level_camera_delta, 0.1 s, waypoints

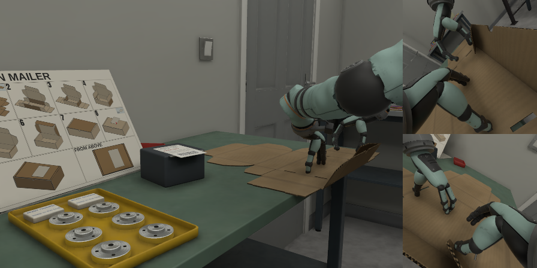R 411 227 1047, -22 94 -26, -76 0 65, 47, tips 13 10 104, 18 70 105, 4 70 105. L 304 263 986, 1 100 3, -60 3 -80, 81, tips 13 10 102, 18 -89 104, 4 -89 105. Base. Camera 276, 0 18 98, 100 0 0

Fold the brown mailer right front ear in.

R499494506500500500501t501500500i500500500m500499500 L499510497498500500491t500495501i500500500m501516502 B500500500
